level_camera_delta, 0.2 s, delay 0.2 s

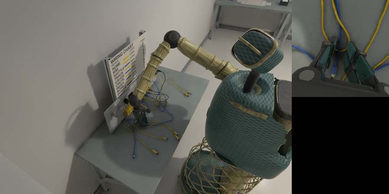R -68 1084 823, 20 98 -9, -40 0 -92, 27. Base. Camera 1109, -3 70 71, 100 5 0

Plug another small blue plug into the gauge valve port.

R483452512503503506515 B500500500
